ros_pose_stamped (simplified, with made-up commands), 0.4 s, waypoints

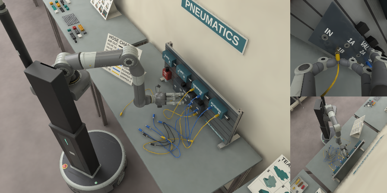R 436 -589 85, 66 -72 -21, -46 -61 64, 6, tips 0 -17 158, 30 95 176, 0 12 161, -30 95 176. Base. Camera -718 -961 1515, 57 31 -76, 46 -89 -2
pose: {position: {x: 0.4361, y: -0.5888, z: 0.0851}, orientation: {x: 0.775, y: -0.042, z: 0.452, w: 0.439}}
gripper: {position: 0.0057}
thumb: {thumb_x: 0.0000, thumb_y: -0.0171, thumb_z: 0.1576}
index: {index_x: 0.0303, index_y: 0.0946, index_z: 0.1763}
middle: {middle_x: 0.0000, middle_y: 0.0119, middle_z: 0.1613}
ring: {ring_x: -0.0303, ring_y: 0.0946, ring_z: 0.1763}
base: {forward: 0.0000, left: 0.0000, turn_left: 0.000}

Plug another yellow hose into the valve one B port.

pose: {position: {x: 0.4477, y: -0.5924, z: 0.0870}, orientation: {x: 0.760, y: -0.024, z: 0.481, w: 0.437}}
gripper: {position: 0.0000}
thumb: {thumb_x: 0.0000, thumb_y: 0.0031, thumb_z: 0.1428}
index: {index_x: 0.0303, index_y: 0.0941, index_z: 0.1764}
middle: {middle_x: 0.0000, middle_y: -0.0213, middle_z: 0.1353}
ring: {ring_x: -0.0303, ring_y: 0.0940, ring_z: 0.1762}
